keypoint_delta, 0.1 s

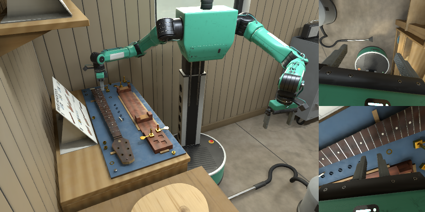R -398 708 1398, 0 100 -1, -20 0 98, 24. L 528 635 859, 0 100 0, -98 0 -20, 110. Base. Camera 833, -1 52 85, 100 2 0

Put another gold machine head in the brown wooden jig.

R495500563503500501495500499 L500500500501500501501500501 B500500500
